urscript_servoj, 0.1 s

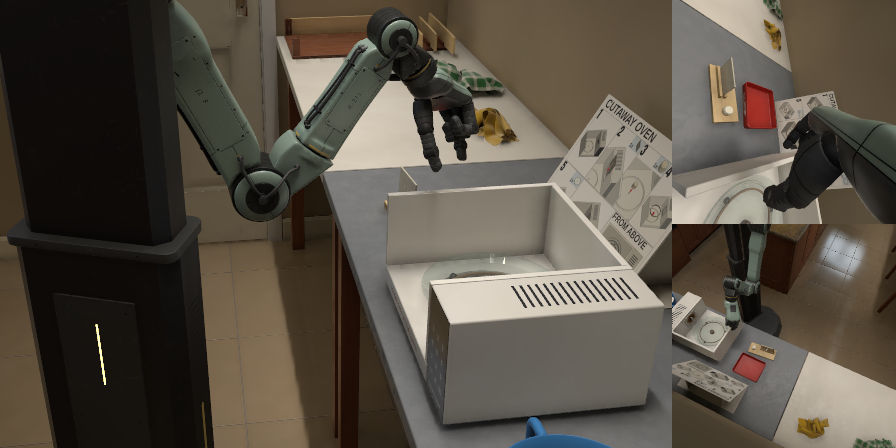R joints 64 18 126 6 -108 -44, 317 -452 207, -24 -29 -93, 91 -41 -11, 47, tips 20 10 149, 20 100 150, 8 52 90, -13 48 80. Torso joints 753. Base. Camera -1163 -590 821, 87 20 -45, 23 -97 0
servoj([1.1112, 0.3130, 2.1993, 0.1103, -1.8871, -0.7666])
rq_move(152)
set_thumb([0.020, 0.010, 0.149])
set_index([0.020, 0.100, 0.150])
set_middle([0.008, 0.052, 0.090])
set_ring([-0.013, 0.048, 0.080])
set_torso([0.753])
set_base([0.000, 0.000, 0.0000])

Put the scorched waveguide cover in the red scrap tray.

servoj([1.1203, 0.2759, 2.2104, -0.0524, -1.7981, -0.7902])
rq_move(181)
set_thumb([0.020, 0.020, 0.149])
set_index([0.020, 0.089, 0.150])
set_middle([0.008, 0.053, 0.090])
set_base([0.000, 0.000, -0.0007])
